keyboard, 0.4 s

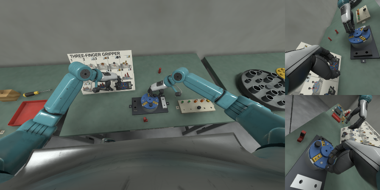R 88 549 339, 2 100 1, -99 2 14, 26, tips 15 26 124, 24 67 125, 6 68 125. L -173 480 358, 0 100 0, -71 0 -70, 30, tips 15 -24 124, 24 -70 125, 6 -69 125. Base. Camera 651, 0 85 53, 100 0 0

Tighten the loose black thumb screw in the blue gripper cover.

R> w1 q47 x7 thumb 0 6 0 index 0 -5 0 middle 0 -5 0
